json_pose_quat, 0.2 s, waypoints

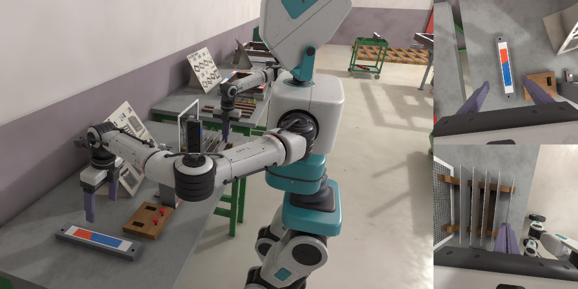R 388 -299 99, 3 0 -100, -100 0 -3, 1. L 580 399 173, 20 0 -98, 0 -100 0, 95. Base. Camera 47 966 772, 26 -84 -47, -95 -30 2
{"right": {"position": [0.388, -0.299, 0.099], "rotation": [0.009, -0.705, 0.709, -0.010], "gripper": 0.001}, "left": {"position": [0.580, 0.399, 0.173], "rotation": [0.002, -0.995, 0.001, -0.100], "gripper": 0.095}, "base": [0.000, 0.000, 0.000]}

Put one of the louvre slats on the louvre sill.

{"right": {"position": [0.384, -0.261, 0.105], "rotation": [0.021, -0.705, 0.709, -0.020], "gripper": 0.000}, "left": {"position": [0.581, 0.399, 0.174], "rotation": [0.002, -0.995, 0.001, -0.099]}}
